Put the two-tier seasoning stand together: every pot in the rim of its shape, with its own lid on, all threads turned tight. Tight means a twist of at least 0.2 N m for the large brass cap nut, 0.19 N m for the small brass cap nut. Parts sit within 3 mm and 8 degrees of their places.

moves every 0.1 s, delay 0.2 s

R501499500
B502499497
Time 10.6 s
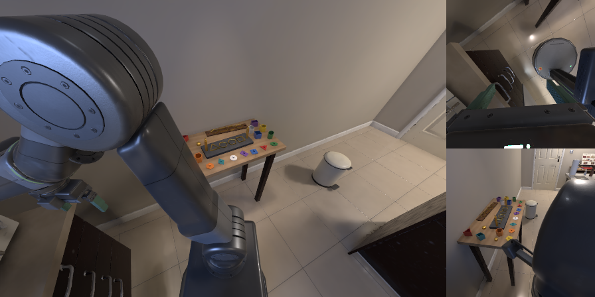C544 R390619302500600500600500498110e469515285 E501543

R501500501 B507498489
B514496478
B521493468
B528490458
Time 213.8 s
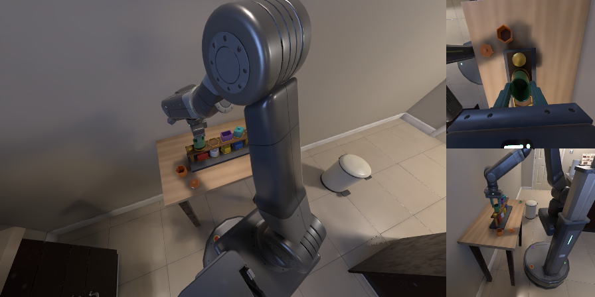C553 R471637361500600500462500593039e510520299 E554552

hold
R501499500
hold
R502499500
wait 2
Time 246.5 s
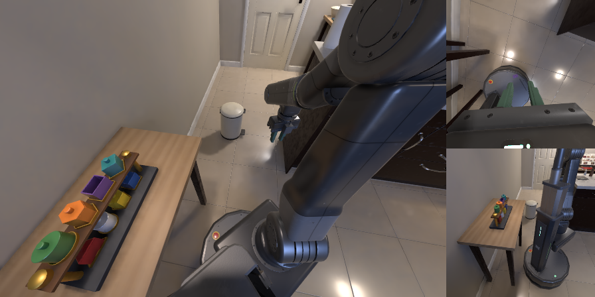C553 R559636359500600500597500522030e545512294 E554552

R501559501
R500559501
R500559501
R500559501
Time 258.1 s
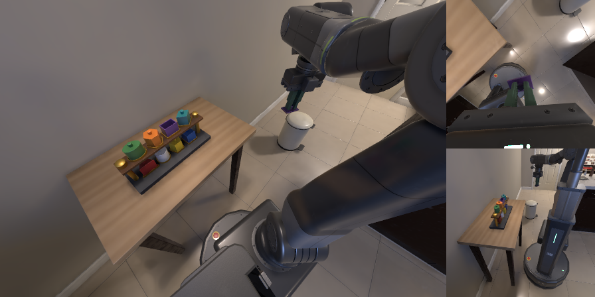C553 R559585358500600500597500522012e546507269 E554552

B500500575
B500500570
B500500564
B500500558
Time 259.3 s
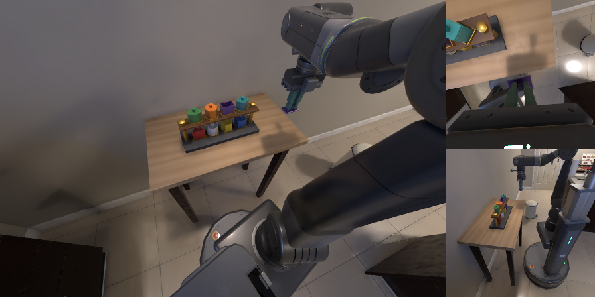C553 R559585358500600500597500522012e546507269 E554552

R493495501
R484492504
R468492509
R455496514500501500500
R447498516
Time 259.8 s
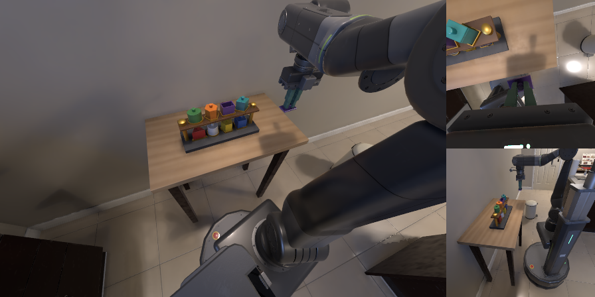C553 R554583359500600500598500522012e546507269 E554552

R445500517501501501500
R444501517501501501500
R444503516
R445505516501501500500
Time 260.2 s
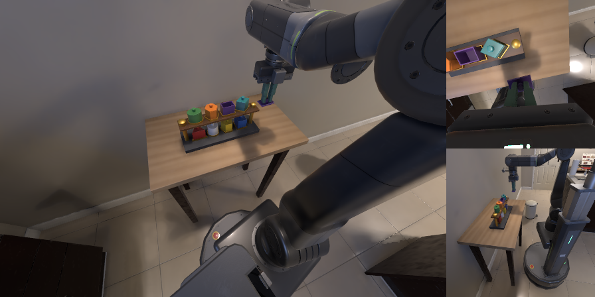C553 R532583366501600500598499521012e542508277 E554552

R448507515
R458510512500501501500
R472511509
R487507504
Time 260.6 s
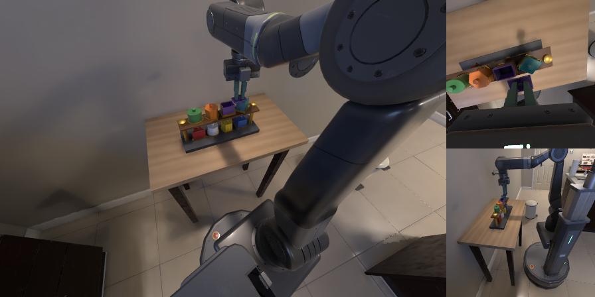C553 R509585373502600501598498520012e534510286 E554552

R496502501
hold
hold
R501503500501500500500
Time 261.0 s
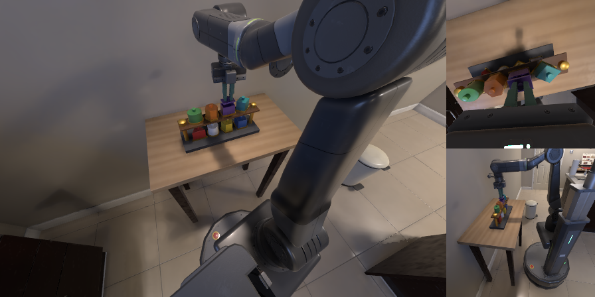C553 R503588375501600501598499519012e532511288 E554552

R500507499501500501500
R500508499
R501506499
R501505500
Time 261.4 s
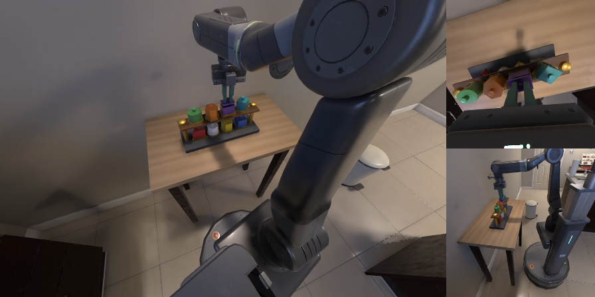C553 R503591375500600501598500519012e532511288 E554552

R501505500
hold
hold
R501502499500500500513
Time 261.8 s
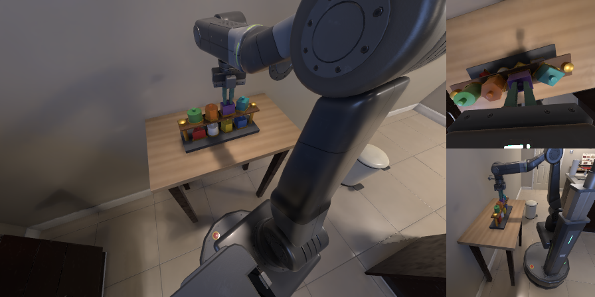C553 R503592375500600502598500519012e532511289 E554552

hold
hold
hold
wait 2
R501499499
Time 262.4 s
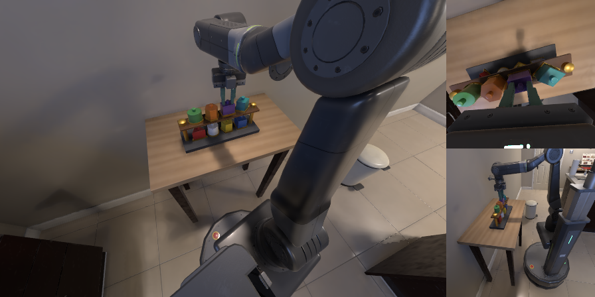C553 R503593375500600502598500519025e532511289 E554552

R501489499
R501477498
R503463493
R506454486500500500520
R510453475
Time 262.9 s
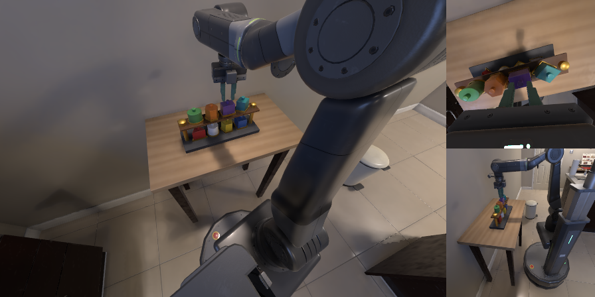C553 R504584373500600501598500519025e534510286 E554552

R512460467499500500500
R512472468
R510484474
R506493485
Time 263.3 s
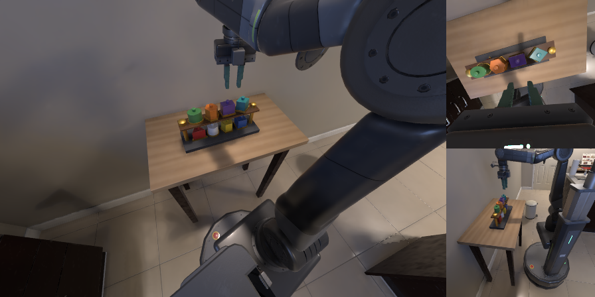C553 R508567362500600501598500519045e540508274 E554552

R503498495499500500500
hold
hold
hold
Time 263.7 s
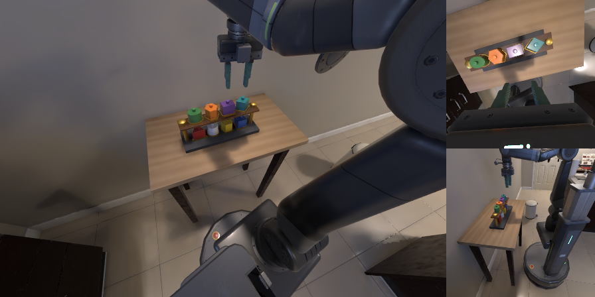C553 R510565358500600500598500519045e542507271 E554552

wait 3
R500499499
hold
hold
R501499499
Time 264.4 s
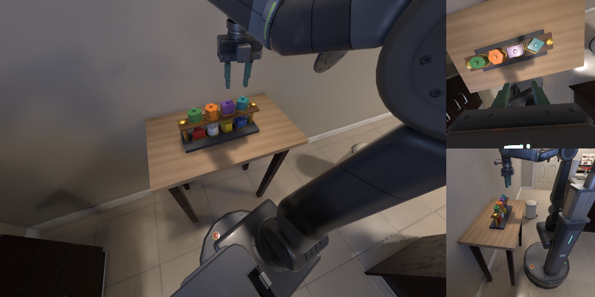C553 R509565358500600500598500519045e541507271 E554552

hold
hold
hold
hold
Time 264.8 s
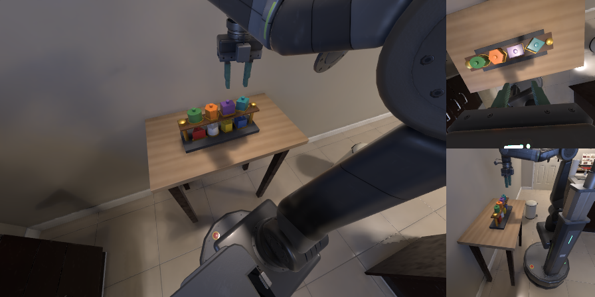C553 R509565358500600500598500519045e541507271 E554552

hold
hold
hold
hold
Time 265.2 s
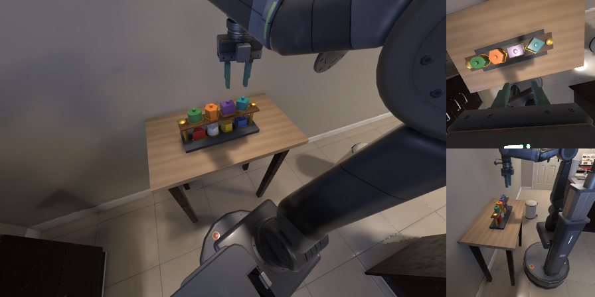C553 R509565358500600500598500519045e541507271 E554552

done
